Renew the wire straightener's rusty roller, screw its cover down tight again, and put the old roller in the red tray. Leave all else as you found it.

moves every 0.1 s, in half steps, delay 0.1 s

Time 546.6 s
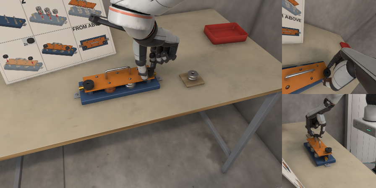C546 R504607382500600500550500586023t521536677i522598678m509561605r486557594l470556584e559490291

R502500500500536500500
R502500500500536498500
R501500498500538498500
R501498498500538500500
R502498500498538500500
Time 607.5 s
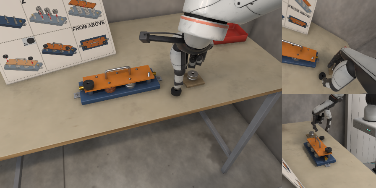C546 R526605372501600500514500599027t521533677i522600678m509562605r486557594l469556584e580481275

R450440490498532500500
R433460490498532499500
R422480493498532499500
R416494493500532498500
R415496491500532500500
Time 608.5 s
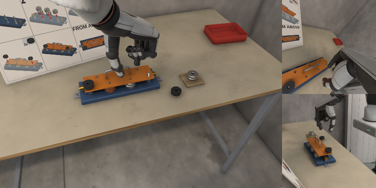C546 R489593368500600500566500575027t521533677i522600678m509562605r486557594l469556584e552492288

R417500490500532502500
R415498491500530502500
R419498490499530502500
R430504491499524502500
R441512497500518502500
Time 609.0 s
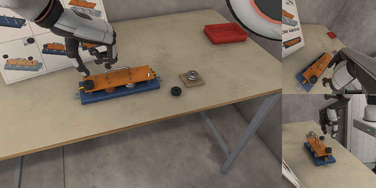C546 R464592365500600500587500550027t521533677i522600678m509562605r486557594l469556584e531510295

R461520502500510502500
R481528505
R494528508
R500524506500500502500
R501518506
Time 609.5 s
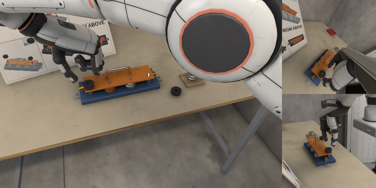C546 R456599366500600500590500544027t521533677i522600678m509562605r486557594l469556584e521525299

R503512503
R504508501
R504502499
hold
R502496500500500500500
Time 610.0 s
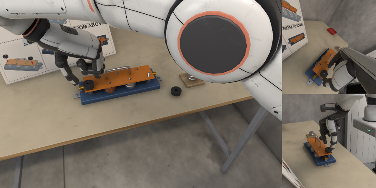C546 R456602367500600500590500544027t521533677i522600678m509562605r486557594l469556584e521525300

hold
hold
R502506500
R502514501
R504520501
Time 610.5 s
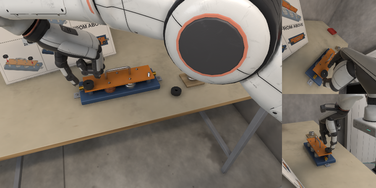C546 R456603367500600500590500544027t521533677i522600678m509562605r486557594l469556584e520526300

R504518501
R504514499
R502512500
R502510500
R504506501
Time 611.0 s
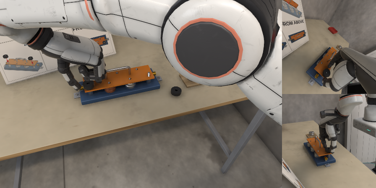C546 R456608367500600500590500544027t521533677i522600678m509562605r486557594l469556584e520527300

R504502501
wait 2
Rt500504500i500496500
Rt500505500i500495500
Rt500505500i500495500
Rt500505500i499495500
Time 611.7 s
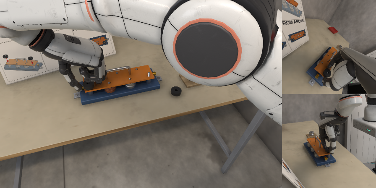C546 R456609368500600500590500544022t521536677i522598678m509562605r486557594l469556584e520527301

Rt500504500i500495500
Rt500499500i500494500
Ri500494500
Rt500504499i500497499
Rt501509498i501494498m500500498r500500498l501500498
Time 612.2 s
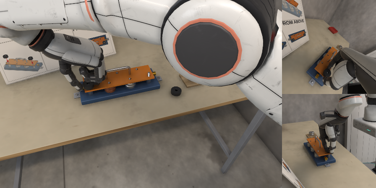C546 R456608368500600500590500544018t521537677i522592679m509562605r486557594l469556584e520527301

Rt501512498i501491497m500499495r500500496l501501496
Rt501512497i501490497m500500495r500500496
Rm500500495r500500496l501501496
Rm500500496r500500496l501501497
Rt501511498m500500496r500500496l501501497
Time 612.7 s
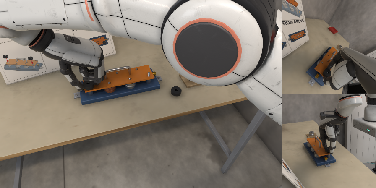C546 R456609368500600500590500544016t521540676i522591678m509562600r486557589l470557580e520527301

Rm500500496r500501496l500501497
Rm500500496r500501496l500500497
Rm500500496r499501496l500501497
Rm500500496r499501496l500501497
hold
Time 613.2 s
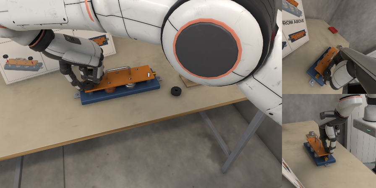C546 R456609368500600500590500544016t521540677i522591678m509562593r486558583l470558575e520527301

Rm500501497r500502498l500501498
hold
hold
R503498497500498500500
R503498497500486500500
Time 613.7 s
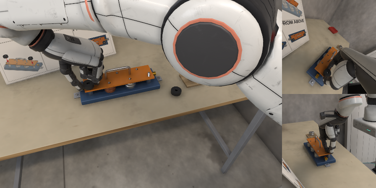C546 R456609368500600500590500544016t521540677i521591678m509563589r486560580l469560572e520527301

R502498500500476500500
R504498499500472500500
R502496500500472500500
R501496498500470500500
R501496498500470500500
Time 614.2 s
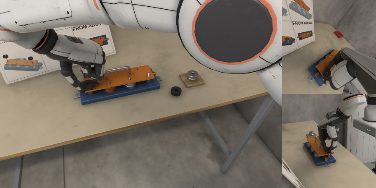C546 R456609367500600500579500561016t522540677i521591678m509563589r486560580l469560572e523520298

R504496499500470502500
R504496499502470501500
R504496499502470501500
R502496500500470502500t498510497m500501500r499501499
R502494500500470500500
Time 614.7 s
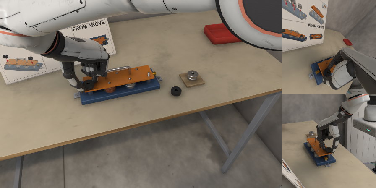C546 R456609367500600500558500581016t523540677i521591678m509563589r486560580l469560572e529511294

R502494500500470500500
R503494497500470502500
R503494497500470502500
R504494499500470502500
R504496499500470502500
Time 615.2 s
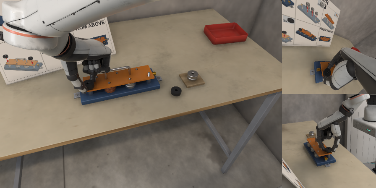C546 R456609367500600499533501594016t522540676i521592678m509564589r485561579l469560572e536504291

R504494499500470502500
R502494500500470502500
R502496500500480502500
hold
hold
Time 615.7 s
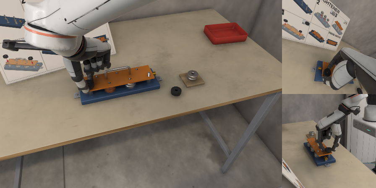C546 R457609367500600499508501600016t522540676i521592678m509564589r485561579l469560572e541499290

R502498500500500500500t498508498i501491498
Rt499503499i500497499
Rt500499500i500501500
Ri500501500
Rt500498500i500502500
Rt500498500i500502500
Rt500497500i500503500
Rt500498500m500500503r500499502l500499502
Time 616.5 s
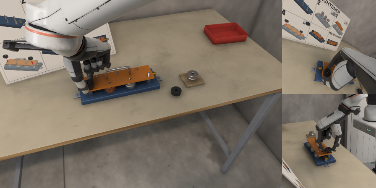C546 R456609367500600500507501600020t522538676i521594678m509564589r485561579l469560572e541499290

Ri500502500m500498509r501495505l501496504
Rm500497511r500497509l501497508
Rm500499505r500499506l501499505
Rm499500503r500500504l501500503
Rm499499504r500500503l500500502
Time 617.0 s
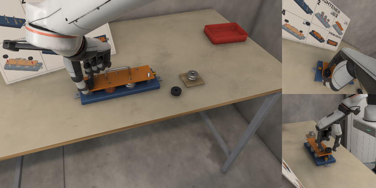C546 R456609367500600499507501600022t522536676i521598678m510561599r486557587l469557579e541499290

Rm500499505r500500503l500500502
R504498499500502500500m500500503r500500503l500500502
R504498499500512500500m500501503r500500503l501500502
R501496498500526500500r500500503l501500502
R501496498500534500500l501500502
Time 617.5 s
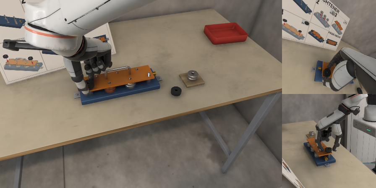C546 R457609367500600499511501599022t522536676i521598678m509561603r486557592l469556582e541499290

R501498498500534500500m500501501l500499502
R502500500500532500500
R502498500500532500500
R502498500500532498500l501500500
R501498498500532498500
